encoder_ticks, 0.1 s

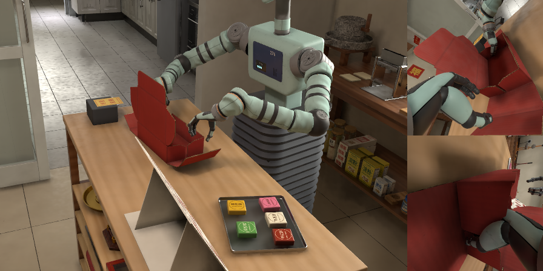R joints 49 44 -47 93 71 -51 -45, 587 -124 18, 66 -8 -75, -1 99 -12, 0, tips 13 34 104, 18 43 106, 3 43 104. L joints 50 54 -28 94 105 -75 -9, 562 198 134, 16 -9 -98, -46 87 -16, 42, tips 14 -11 104, 18 -65 105, 3 -65 106. Torso joints 247. Base. Camera 1390 1385 877, -51 -73 -46, -83 56 5
2607,2549,1518,3103,2861,1463,1534,0,13,34,104,18,43,106,3,43,104,2621,2665,1733,3118,3248,1190,1949,42,14,-11,104,18,-65,105,3,-65,106,247,0,0,2048

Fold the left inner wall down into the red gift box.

2599,2545,1518,3098,2845,1476,1524,0,17,67,84,15,18,90,4,37,101,2520,2688,1811,3140,3273,1260,1907,43,14,-11,104,18,-68,105,3,-68,106,247,0,0,2048
